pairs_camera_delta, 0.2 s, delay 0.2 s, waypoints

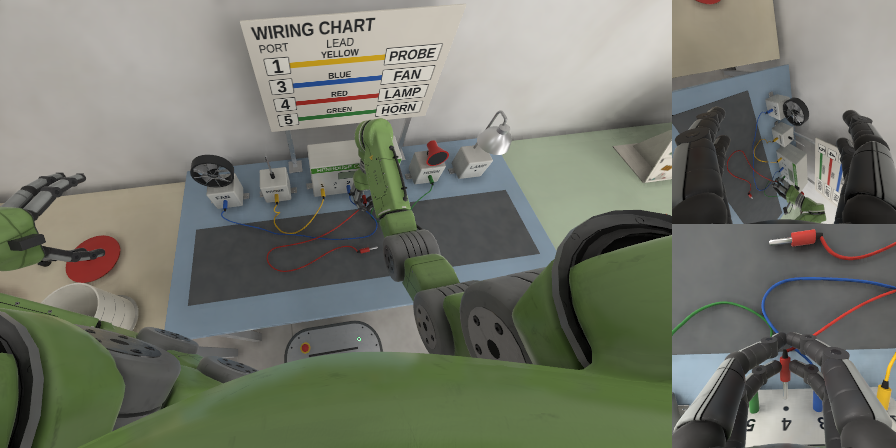R 100 -68 841, 2 59 80, -99 12 -7, 0, tips 18 -2 148, 18 8 148, -18 13 147, -18 -11 146. L -488 -12 486, 1 -31 95, 4 -95 -31, 126, tips 18 74 147, 18 -74 147, -18 -74 147, -18 74 147. Base. Head -9 63. Camera 777, 0 -45 -89

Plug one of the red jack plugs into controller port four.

R: position x=+1 y=-6 z=+6 rotation rx=+0.1 ry=-0.2 rz=-0.3 thumb thumb_x=+0 thumb_y=+10 thumb_z=-4 index index_x=+0 index_y=-14 index_z=-6 middle middle_x=+0 middle_y=-10 middle_z=-4 ring ring_x=+0 ring_y=+10 ring_z=-4 | L: position x=+0 y=+0 z=+0 rotation rx=-0.1 ry=+0.0 rz=+0.1 | base forward=+0 left=-1 turn_left=+0.0
